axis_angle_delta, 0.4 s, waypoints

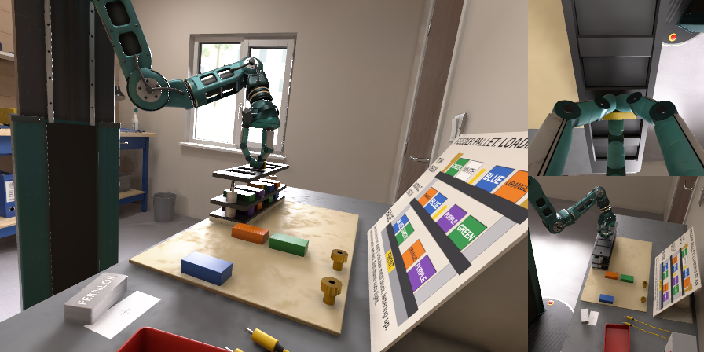R 279 346 142, -3 2 -100, -99 11 3, 5, tips 0 -6 151, 5 3 151, -17 10 152. Base. Camera 799 -158 235, -69 71 -17, 70 71 10

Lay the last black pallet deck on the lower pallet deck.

position: 0.0 -0.1 -0.8; rotation: 0.92 -0.39 -0.06 0.1; gripper: 1.2; thumb: 0.0 1.9 -1.2; index: -2.4 -1.4 -1.9; middle: 2.6 -1.5 -1.7
base: 0.0 0.0 0.0
